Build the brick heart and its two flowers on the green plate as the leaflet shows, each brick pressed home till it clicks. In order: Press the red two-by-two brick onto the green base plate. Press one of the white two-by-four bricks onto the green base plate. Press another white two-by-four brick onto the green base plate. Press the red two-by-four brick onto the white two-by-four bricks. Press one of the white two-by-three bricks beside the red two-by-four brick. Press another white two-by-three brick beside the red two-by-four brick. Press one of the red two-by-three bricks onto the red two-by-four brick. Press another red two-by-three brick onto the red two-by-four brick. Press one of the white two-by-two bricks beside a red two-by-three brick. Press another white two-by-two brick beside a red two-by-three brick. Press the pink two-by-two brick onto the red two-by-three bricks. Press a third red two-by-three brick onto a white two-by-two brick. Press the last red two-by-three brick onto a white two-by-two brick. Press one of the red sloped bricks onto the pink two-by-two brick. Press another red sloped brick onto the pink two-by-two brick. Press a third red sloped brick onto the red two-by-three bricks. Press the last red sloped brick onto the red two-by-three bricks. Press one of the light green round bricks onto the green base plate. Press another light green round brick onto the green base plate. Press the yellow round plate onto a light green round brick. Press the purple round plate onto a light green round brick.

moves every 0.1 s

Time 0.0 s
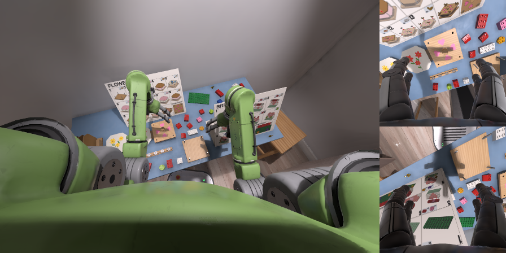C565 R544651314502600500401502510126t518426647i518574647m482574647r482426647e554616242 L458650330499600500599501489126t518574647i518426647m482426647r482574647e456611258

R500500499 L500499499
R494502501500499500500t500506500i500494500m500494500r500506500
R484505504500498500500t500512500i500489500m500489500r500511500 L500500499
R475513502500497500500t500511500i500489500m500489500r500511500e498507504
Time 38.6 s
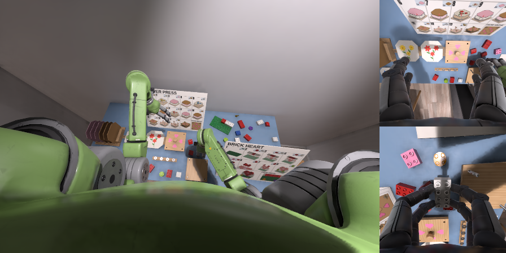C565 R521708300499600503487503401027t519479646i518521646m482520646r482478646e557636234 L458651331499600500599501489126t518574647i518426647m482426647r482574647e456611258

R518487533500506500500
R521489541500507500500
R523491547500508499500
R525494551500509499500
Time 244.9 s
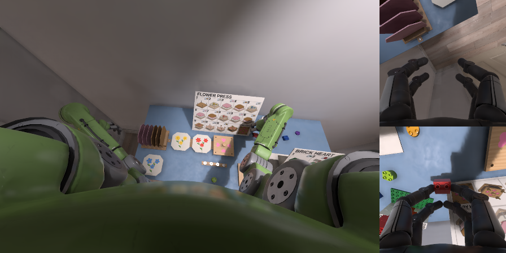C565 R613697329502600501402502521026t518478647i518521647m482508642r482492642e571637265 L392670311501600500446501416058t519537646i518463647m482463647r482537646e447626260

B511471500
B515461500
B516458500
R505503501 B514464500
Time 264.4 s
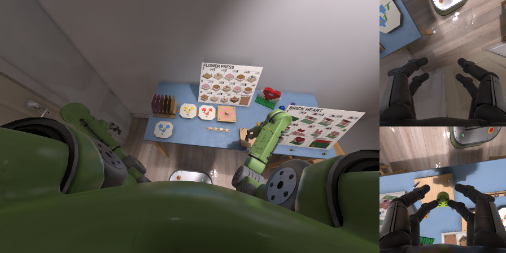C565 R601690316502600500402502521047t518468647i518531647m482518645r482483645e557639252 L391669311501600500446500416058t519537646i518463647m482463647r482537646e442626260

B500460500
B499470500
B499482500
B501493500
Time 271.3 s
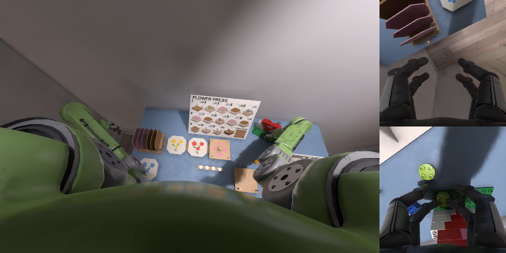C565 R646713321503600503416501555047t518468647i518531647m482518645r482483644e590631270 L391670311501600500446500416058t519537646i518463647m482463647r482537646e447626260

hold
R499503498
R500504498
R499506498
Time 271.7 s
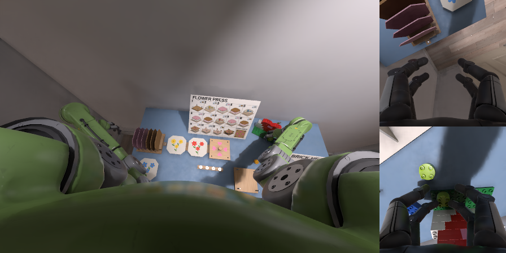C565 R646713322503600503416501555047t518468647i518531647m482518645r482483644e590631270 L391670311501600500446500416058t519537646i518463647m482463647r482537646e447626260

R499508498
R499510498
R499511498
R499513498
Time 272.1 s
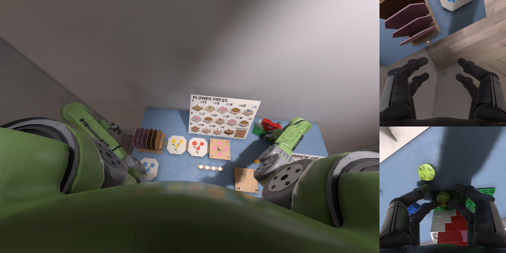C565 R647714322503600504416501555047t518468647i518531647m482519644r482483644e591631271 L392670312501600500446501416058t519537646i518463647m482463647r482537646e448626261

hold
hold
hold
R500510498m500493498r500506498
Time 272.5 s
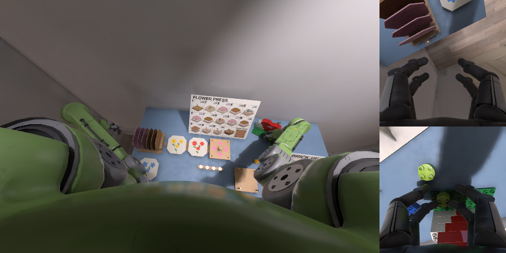C565 R647714322504600504416501555047t518468647i518531647m482519644r482483643e591631271 L392670312501600500446501416058t519537646i518463647m482463647r482537646e448626261

R500507498m500499500r500501500
R500505499t500499500i500501500m500501500r500499500
R499503499t500498500i500502500m500502501r500498501
R499502499t500497500i500503500m500503501r500497501
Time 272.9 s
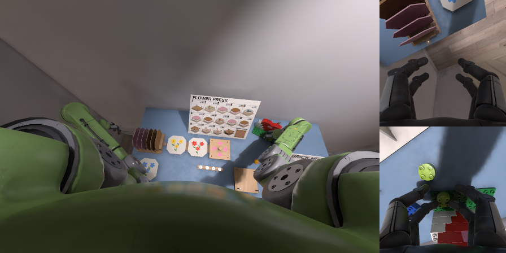C565 R646714322503600503416501555049t518467647i518532647m482520643r482483643e590631270 L391670311501600500446500416058t519537646i518463647m482463647r482537646e447626260

R499500498t500496500i500504500m500504501r500496501
R498491497499500501500t500494500i500506500m500515503r500484503
R498481496499502501500t500497500i500503500m500519503r500478503
R499482494498511501500t501500500m500512502r500485502
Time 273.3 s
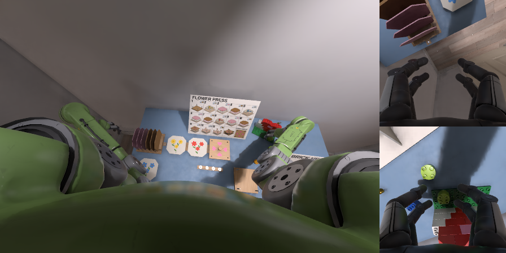C565 R645710320502600502418501557059t518462647i518537647m482535646r482466646e588631269 L391669311501600500446500416058t519537646i518463647m482463647r482537646e446626259

R498491491498521501500t500501500r500494501
R498496490499527501500t500501500
R497498490499529501500
R497498491499530501500
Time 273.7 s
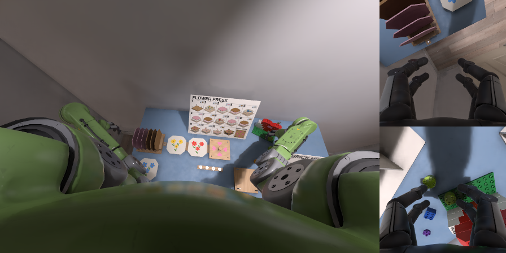C565 R645708317501600499448501585058t518463647i518537647m482537647r482463647e587633267 L391670311501600500446500416058t519537646i518463647m482463647r482537646e446626260

R497498492499530501500
R497497492499530501500
R497496493499530501500
R497497493500531500500
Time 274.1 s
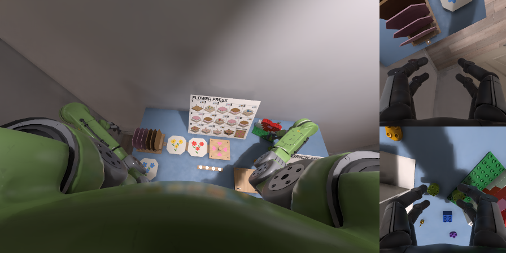C565 R645707314499600498486502599058t518463647i518537647m482537647r482463647e585634265 L391670311501600500446500416058t519537646i518463647m482463647r482537646e446626260

R498497493500531500500
R498497493500530500500
R499498494500529500500
R498499495500526500500
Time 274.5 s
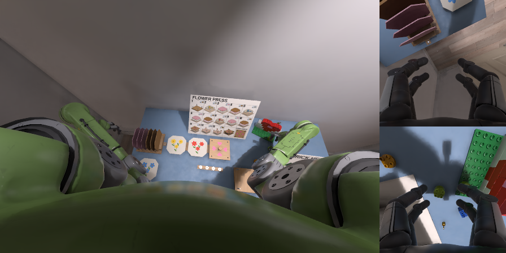C565 R645706311498600499531502595058t518463647i518537647m482537647r482463647e583635263 L391670311501600500446500416058t519537646i518463647m482463647r482537646e446626260

R498498496500522500500
R498499496500517500500
R499499497500512500500
hold
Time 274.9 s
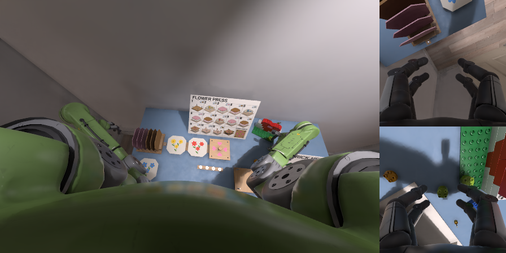C565 R644706310498600499556502583058t518463647i518537647m482537647r482463647e582636262 L391670311501600500446500416058t519537646i518463647m482463647r482537646e446626260

hold
R500500499500500500500
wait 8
Re500486500
Re500486500
Re500486500
Re500486500
Re500486500
Re500486500
Re500486500
hold
hold
R498505500500500499500t500502500i500498500m500498500r500502500
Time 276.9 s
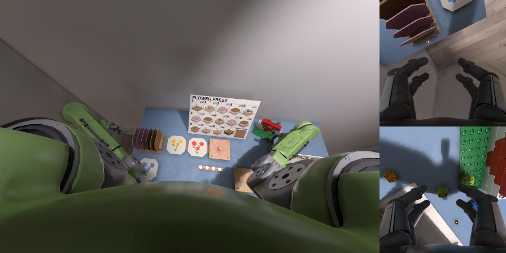C565 R645706310498600499557502582058t518463647i518537647m482537647r482463647e582636262 L391670311501600500446500416058t519537646i518463647m482463647r482537646e446626260

R497511500499501498500t500505500i500495500m500495500r500505500
R497516500t500502500i500499500m500499500r500501500
R498518499t500508498i500489498m500489498r500511498
R499515499t500502500i500498500m500498500r500502500
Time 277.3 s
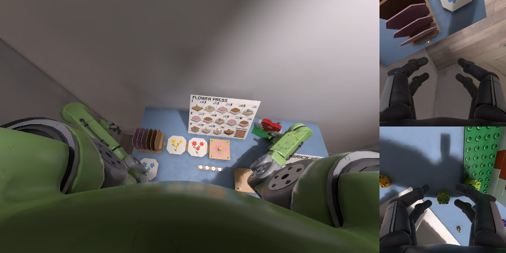C565 R644713310500600498557502582049t518467646i518533646m482532646r482468646e582636262 L391670311501600500446500416058t519537646i518463647m482463647r482537646e446626260

R499510499t500507499i500491499m500491499r500509499
R499505499t500499501i500502501m500503501r500497501
hold
hold
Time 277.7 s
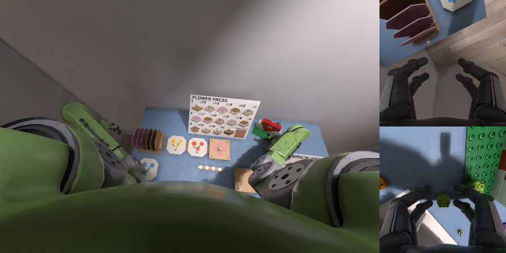C565 R643716310500600498558502582045t518469647i518530647m482531647r482469647e582637263 L391670311501600500446500416058t519537646i518463647m482463647r482537646e446626260

Ri500502500
Rt500499500m500491500r500510500
R500499499m500489499r500511499
Rm500486497r500514497
Rm500486496r500514496
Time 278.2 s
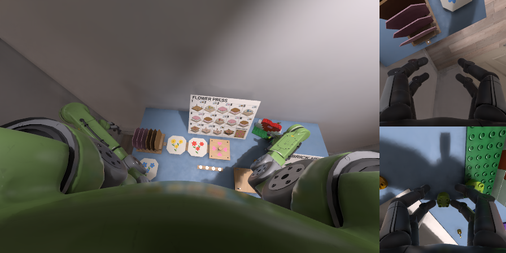C565 R644716310500600498557502582047t518468647i518531647m482521646r482479646e582637262 L391670311501600500446500416058t519537646i518463647m482463647r482537646e446626260

Rm500486495r500514495
Rm500487495r500513495
Rr500513495
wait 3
R499489499
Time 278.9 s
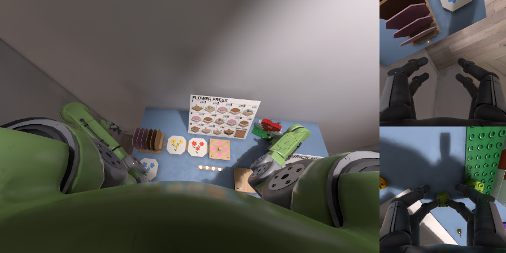C565 R643715309500600498557502582047t518468647i518531647m482518644r482483645e582637262 L391670311501600500446500416058t519537646i518463647m482463647r482537646e446626260

R499479499500499500500
R499477501500493500500
R497482504500487501500
R494486508500481501500
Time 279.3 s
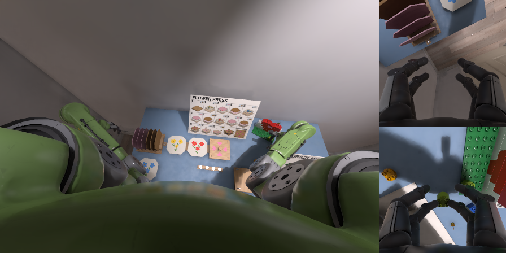C565 R642706311500600498546502589047t518468647i518531647m482518644r482483645e581637262 L391670311501600500446500416058t519537646i518463647m482463647r482537646e446626260

R492490512500476500500
R491493514500474500500
R490495514500474500500
R490496514500474500500
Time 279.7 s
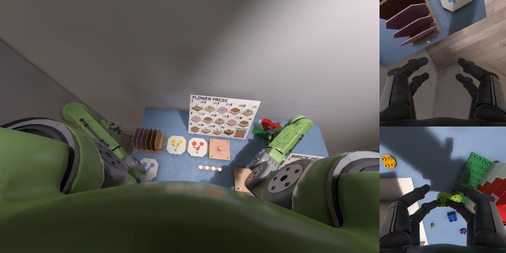C565 R638704318501600498508502600047t518468647i518531647m482518644r482483645e580636264 L391670311501600500446500416058t519537646i518463647m482463647r482537646e446626260

R490498513500473501500
R490498513500473501500
R490498514500474500500
R490499515500474500500
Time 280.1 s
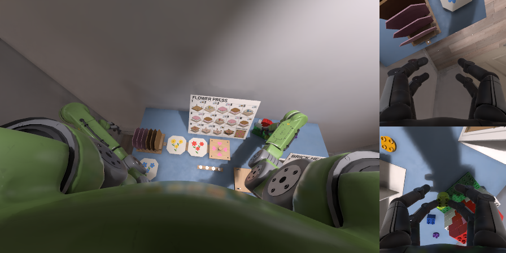C565 R633703324501600498468502595047t518468647i518531647m482518644r482483645e580635267 L391670311501600500446500416058t519537646i518463647m482463647r482537646e446626260

R490501514500474500500
R489502513500474500500
R489503512501474500500
R491504512501475500500
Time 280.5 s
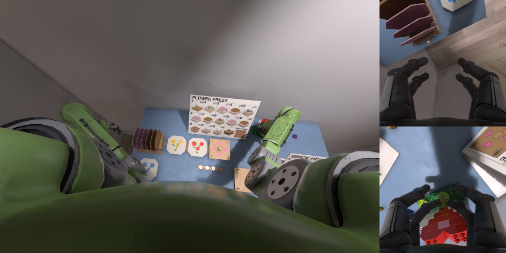C565 R628705330502600499433502575047t518468647i518531647m482518644r482483645e579634270 L391670311501600500446500416058t519537646i518463647m482463647r482537646e446626260

R492506511500477500500
R494506508500481500500
R496507504501485500500
R497509501501490500500
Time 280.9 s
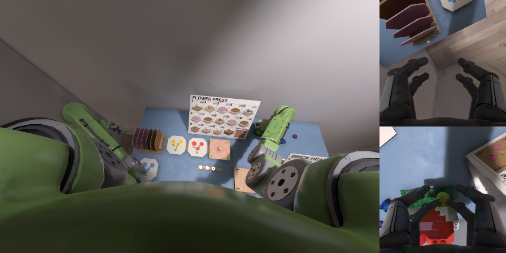C565 R625708333502600499416502554047t518468647i518531647m482518644r482483645e579633272 L391670311501600500446500416058t519537646i518463647m482463647r482537646e446626259

R497511499500495500500
R499507499
hold
hold
hold
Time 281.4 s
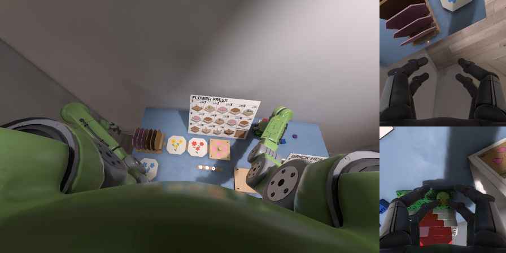C565 R625711333502600499414502552047t518468647i518531647m482518644r482483645e579633273 L391670311501600500446500416058t519537646i518463647m482463647r482537646e446626260

R500501500
R501503500
R500504500500499500500
R500503500
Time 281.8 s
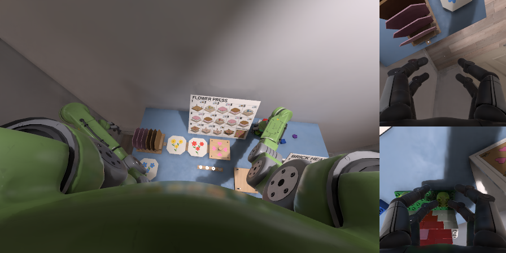C565 R625712333502600499414502551047t518468647i518531647m482518644r482483645e580633273 L391670311501600500446500416058t519537646i518463647m482463647r482537646e446626260

R500502500
R500501499
hold
R500501498
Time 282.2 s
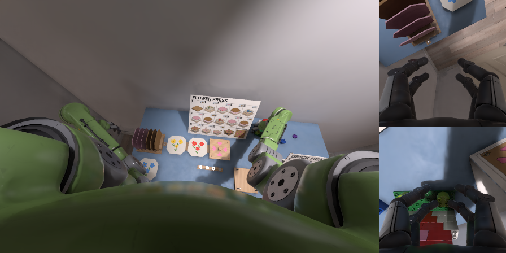C565 R625713334502600499414502551047t518468647i518531647m482518644r482483644e580633274 L391670311501600500446500416058t519537646i518463647m482463647r482537646e446626260

hold
R500500499
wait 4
R500502499
R500504499
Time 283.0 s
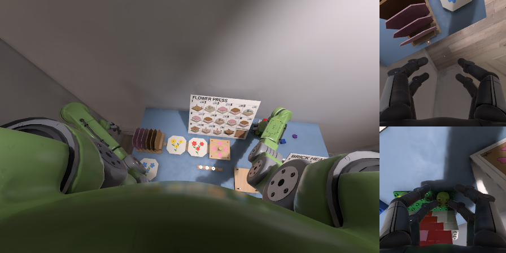C565 R625713334502600499414502551047t518468647i518531647m482518644r482483644e580633274 L391670311501600500446500416058t519537646i518463647m482463647r482537646e447626260

R500507499
R500510499
R499511498
R499513498
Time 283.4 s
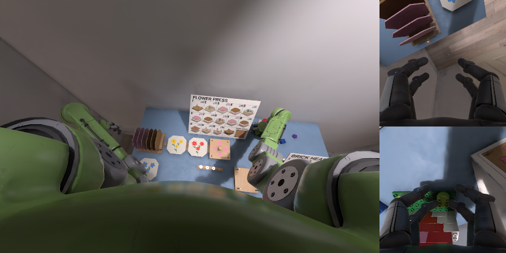C565 R626714335503600500414502551047t518468647i518531647m482518644r482483644e581633275 L392670312501600500446501416058t519537646i518463647m482463647r482537646e447626261

R500512499
R500512499
hold
hold
R500509499m500493498r500507498
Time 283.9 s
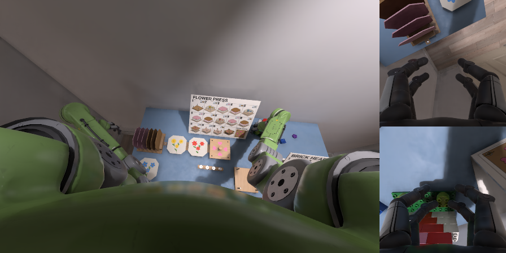C565 R626714335503600501414503551047t518468647i518531647m482518643r482482643e581633275 L392670312501600500446501416058t519537646i518463647m482463647r482537646e448626261

R500506499m500499500r500501500
R500504499t500499500i500501500m500501500r500499500
R500502499t500498500i500502500m500502501r500498501
R500501499t500497500i500503500m500503501r500497501
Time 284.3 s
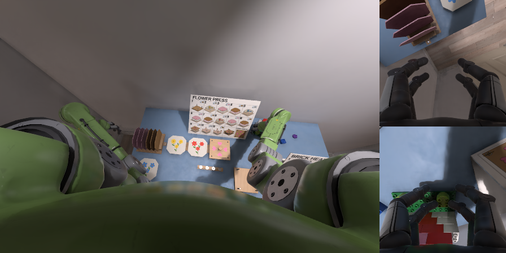C565 R625714334502600499414502551049t518467647i518532647m482519643r482482643e580633274 L391670311501600500446500416058t519537646i518463647m482463647r482537646e447626260

R500500499t500496500i500504500m500504501r500496501
R500491498t500494500i500506500m500516503r500484503
R500480498500501500500t500497500i500503500m500520503r500481503
R500477497500503500500m500514502r500487502
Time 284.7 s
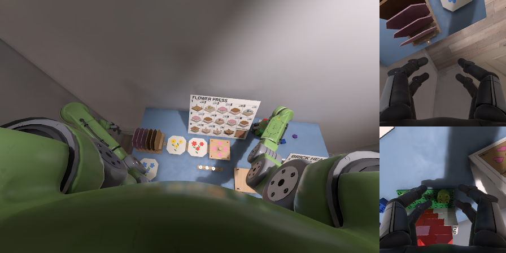C565 R625710333502600499414502552059t518462647i518537647m482532646r482469646e579633272 L391669311501600500446500416058t519537646i518463647m482463647r482537646e446626259

R499480496500506500500t500501500m500505501
R497483492500509500500
R495485486500512500500
R492487478499515501500
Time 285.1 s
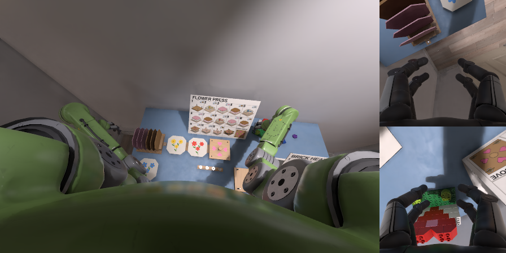C565 R624702329503600499424502565058t518463647i518537647m482537646r482464646e577635269 L391670311501600500446500416058t519537646i518463647m482463647r482537646e446626260

R490490469499519501500
R488495459499524501500
R486500451499528501500
R485503447499530501500
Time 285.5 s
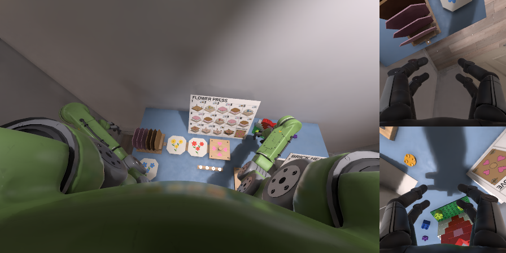C565 R619700311501600498453502588058t518463647i518537647m482537647r482464646e568639256 L391670311501600500446500416058t519537646i518463647m482463647r482537646e446626260

R485505448499530501500
R487508453500527501500
R490510459500523500500
R492510468499518500500
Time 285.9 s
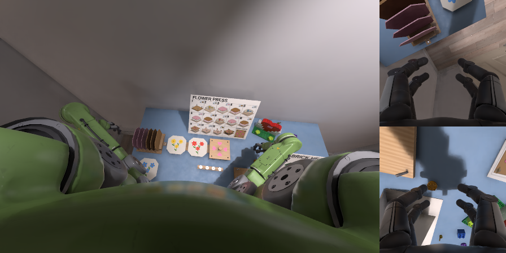C565 R615703294500600499486501599058t518463647i518537647m482537647r482464646e556642243 L391670311501600500446500416058t519537646i518463647m482463647r482537646e447626260

R494510477499514500500
R497511485499510500500
R498511490499508500500
R499506495
